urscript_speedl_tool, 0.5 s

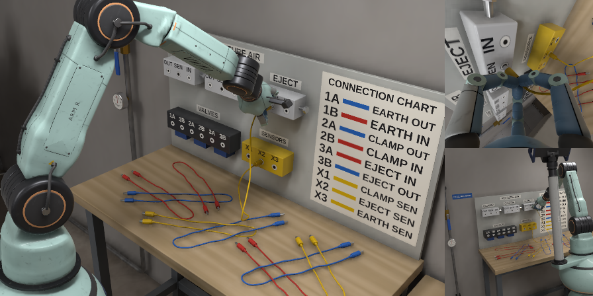R 114 556 1303, 27 65 71, -73 62 -29, 1, tips 0 -9 130, 8 2 133, -9 2 133. Base. Camera 880, 0 46 89, 100 0 0

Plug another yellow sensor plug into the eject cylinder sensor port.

speedl(in_tool([-0.003, -0.002, 0.016, 0.00, 0.00, 0.00]), a=5)
rq_move(255)
set_thumb([0.000, 0.000, 0.000])
set_index([0.000, 0.000, 0.000])
set_middle([0.000, 0.000, 0.000])
set_base([0.000, 0.000, 0.000])
